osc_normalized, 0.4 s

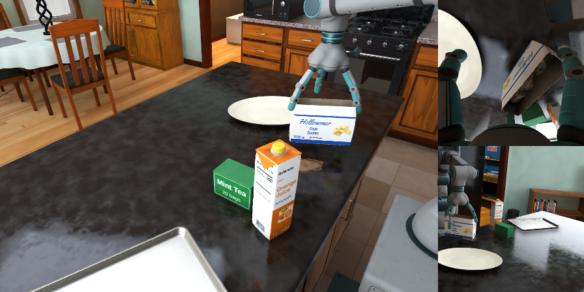R 432 -182 158, -3 4 -100, -48 88 5, 184, tips 0 -107 178, 96 54 177, -96 53 177. Camera 153 708 571, 52 -66 -55, -80 -61 -2

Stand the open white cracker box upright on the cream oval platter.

[0.504, -0.273, 0.049, -0.016, -0.004, 0.109, -0.98, 0.000, 0.000, 0.000, -0.020, 0.000, 0.001, 0.013, 0.002, 0.000]
